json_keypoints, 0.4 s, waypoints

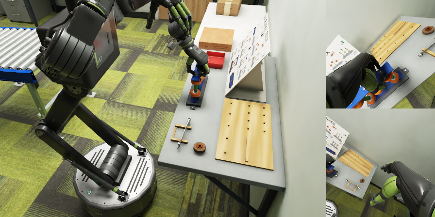R 405 -134 1282, 0 0 -100, 100 0 0, 96, tips 15 -12 123, 21 106 124, 4 106 125, -13 107 122, -28 104 102. L 461 134 941, 0 0 -100, -98 20 0, 10, tips 18 -29 107, 17 -65 107, 6 -43 74, -10 -41 66, -21 -39 59. Base. Camera 595 -816 1599, -22 71 -67, 96 27 -3
{"right": {"points": [405.3, -133.5, 1401.7, 347.1, -133.5, 1281.9, 463.1, -133.6, 1281.6], "thumb": [15.0, -12.0, 123.1], "index": [21.1, 105.6, 124.2], "middle": [4.0, 106.2, 125.3], "ring": [-12.5, 106.7, 121.6], "little": [-28.1, 104.4, 102.2]}, "left": {"points": [461.7, 134.8, 1061.3, 446.3, 137.5, 941.3, 476.1, 131.5, 941.2], "thumb": [17.7, -29.0, 106.5], "index": [17.5, -65.3, 107.5], "middle": [6.2, -43.5, 74.3], "ring": [-9.7, -40.6, 66.1], "little": [-21.3, -39.1, 59.2]}, "base": [0.0, 0.0, 0.000]}

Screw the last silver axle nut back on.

{"right": {"points": [405.7, -135.5, 1401.3, 347.4, -135.4, 1281.4, 463.4, -135.5, 1281.2]}, "left": {"points": [459.5, 134.1, 1061.3, 447.5, 123.8, 941.4, 470.2, 143.9, 941.3], "thumb": [17.7, -29.1, 106.5], "index": [17.3, -65.2, 107.5], "middle": [6.1, -43.6, 74.6], "ring": [-9.8, -40.6, 65.8], "little": [-21.1, -39.2, 58.8]}, "base": [0.0, -0.1, 0.000]}
